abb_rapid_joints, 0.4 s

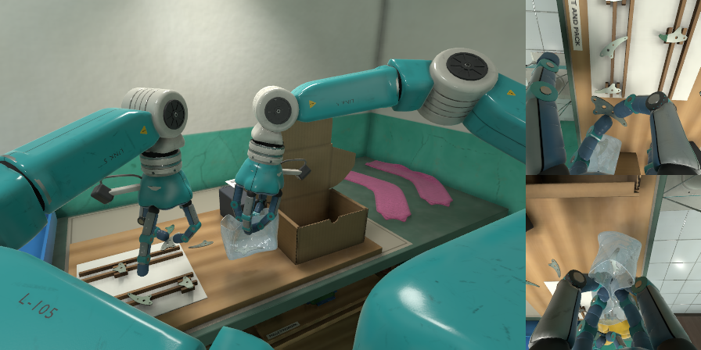R joints 128 13 -97 63 -49 69 116, 455 134 119, 3 20 -98, -68 72 13, 7, tips 0 -12 121, 4 0 121, 0 9 123, -10 0 124. L joints 89 67 -59 100 -79 103 103, 475 272 119, 0 0 -100, 68 74 0, 8, tips 0 10 111, 80 0 120, 0 -11 111, -82 0 119. Torso joints 295. Base. Camera 2 352 415, 82 -44 -37, -47 -88 0
T_ROB_R: MoveAbsJ [127.8,13.1,-96.9,63.2,-48.6,69.0,115.6], vmax, fine, tool0;
T_ROB_R: g_MoveTo 7.3;
T_ROB_R: Set_thumb [0.0,-11.8,121.2];
T_ROB_R: Set_index [4.1,0.0,121.4];
T_ROB_R: Set_middle [0.0,8.9,123.5];
T_ROB_R: Set_ring [-9.8,0.0,123.6];
T_ROB_L: MoveAbsJ [89.5,66.8,-58.9,100.4,-78.6,103.1,102.6], vmax, fine, tool0;
T_ROB_L: g_MoveTo 8.3;
T_ROB_L: Set_thumb [0.0,10.2,110.9];
T_ROB_L: Set_index [79.7,0.0,119.7];
T_ROB_L: Set_middle [0.0,-11.5,111.3];
T_ROB_L: Set_ring [-82.5,0.0,119.1];
Set_torso [295.4];
Set_base [0.0,0.0,0.0];

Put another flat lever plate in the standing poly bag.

T_ROB_R: MoveAbsJ [123.1,11.7,-96.6,65.4,-53.9,65.4,118.2], vmax, fine, tool0;
T_ROB_R: g_MoveTo 0.0;
T_ROB_R: Set_thumb [0.0,-6.9,118.6];
T_ROB_R: Set_index [-6.0,0.0,115.4];
T_ROB_R: Set_middle [0.0,-6.5,114.8];
T_ROB_R: Set_ring [6.0,0.0,114.9];
T_ROB_L: MoveAbsJ [89.5,66.8,-59.0,100.3,-78.7,103.1,102.7], vmax, fine, tool0;
T_ROB_L: g_MoveTo 0.0;
T_ROB_L: Set_thumb [0.0,7.0,108.6];
T_ROB_L: Set_index [79.8,0.0,119.7];
T_ROB_L: Set_middle [0.0,-5.6,107.8];
T_ROB_L: Set_ring [-86.3,0.0,115.9];
